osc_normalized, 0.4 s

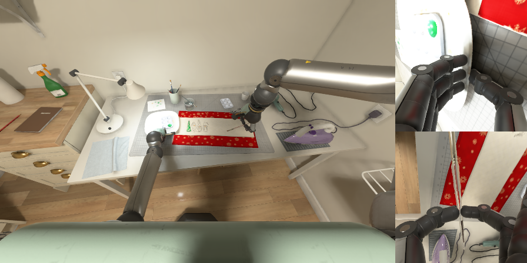R 565 -235 980, 22 0 -98, 91 35 20, 1, tips 0 -12 129, 23 92 138, 0 7 130, -23 91 138. L 655 237 781, 66 11 -74, -73 -11 -67, 0, tips 0 17 143, 23 -1 144, 0 0 145, -23 0 146. Base. Head 0 52. Camera 130 -1 1487, 61 0 -79, 0 -100 0

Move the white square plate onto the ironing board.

[0.000, 0.000, 0.000, 0.000, 0.000, 0.000, 0.99, 0.000, 0.000, 0.000, 0.000, 0.000, 0.000, 0.000, 0.000, 0.000, 0.000, 0.000, 0.000, 0.005, -0.002, 0.015, 0.022, -0.110, -0.004, 1.00, 0.000, 0.000, 0.000, 0.000, 0.000, 0.000, 0.000, 0.000, 0.000, 0.000, 0.000, 0.000, 0.000, 0.000, 0.000, 0.000, 0.000]
